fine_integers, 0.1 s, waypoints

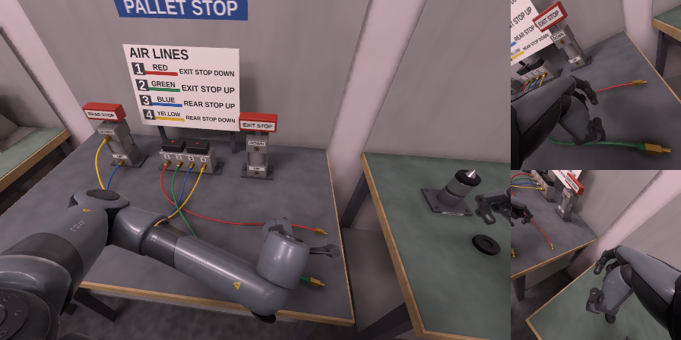R 432 -346 270, 0 0 -100, 90 44 0, 15, tips 17 24 108, 26 68 109, 6 44 75, -13 40 67. L 422 11 69, 8 -17 -98, -91 -42 0, 14, tips 17 -25 108, 26 -67 109, 6 -44 75, -13 -40 67. Base. Head 14 44. Camera 130 20 617, 70 17 -69, 24 -97 0
43199,-34582,26977,16601,26662,76,1505,1728,2443,10765,2593,6841,10889,560,4355,7494,-1309,4008,6677,42180,1073,6938,25505,-16378,2370,1393,1743,-2512,10760,2583,-6739,10901,560,-4372,7475,-1311,-4026,6669,0,0,0,2426,7665

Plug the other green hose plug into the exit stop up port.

43217,-34611,26947,16560,26661,99,1515,1733,2422,10767,2646,6749,10882,560,4357,7505,-1316,4006,6712,40627,-1503,5628,25370,-16516,2323,1321,1753,-2559,10764,2573,-6732,10896,560,-4395,7448,-1318,-4046,6623,14,0,-11,2403,7665
